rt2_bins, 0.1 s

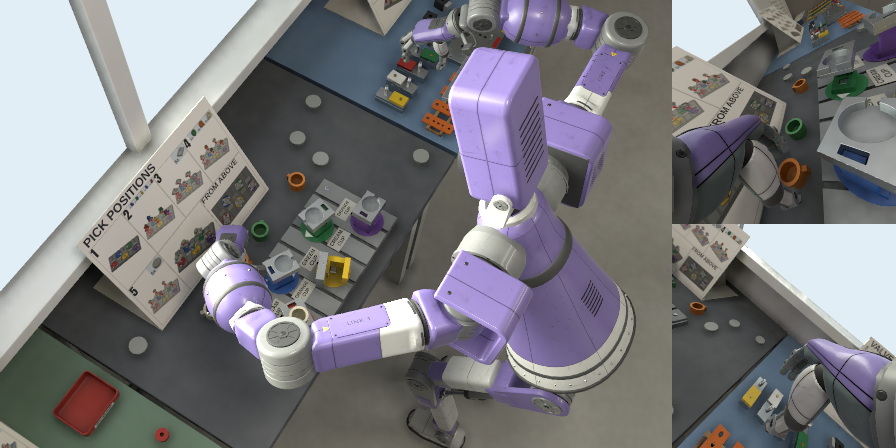R 440 -391 183, 0 0 -100, 98 18 0, 63, tips 15 8 125, 23 86 125, 6 86 126, -10 40 66. L 566 208 38, 0 0 -100, -50 86 0, 53, tips 15 -12 125, 24 -80 125, 6 -81 125, -10 -40 66. Base. Camera 32 742 1623, 22 -40 -89, -85 -52 2

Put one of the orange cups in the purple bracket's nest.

0 128 128 128 128 128 128 88 128 128 128 128 128 128 128 128 128 128 128 128 128 129 126 128 128 128 114 128 128 128 128 128 128 128 128 128 128 128 128 128 128 128
